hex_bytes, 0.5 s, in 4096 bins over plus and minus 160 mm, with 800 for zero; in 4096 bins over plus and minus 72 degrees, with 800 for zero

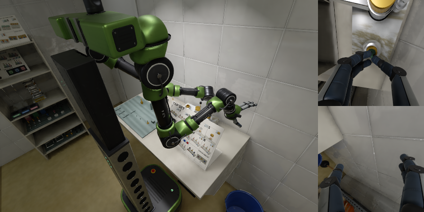R 431 645 663, 82 50 26, 44 -86 28, 126, tips 0 -75 146, 12 74 147, -12 74 147. L 297 818 889, -4 100 -3, 71 5 71, 0, tips 0 10 145, 12 -7 146, -12 -5 146. Base. Camera 939, -7 61 79, 99 12 0

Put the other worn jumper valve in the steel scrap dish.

8008008008008008000008008008008008008008008008009817FF5E28008007E2FFF800800800800800800800800800800800800
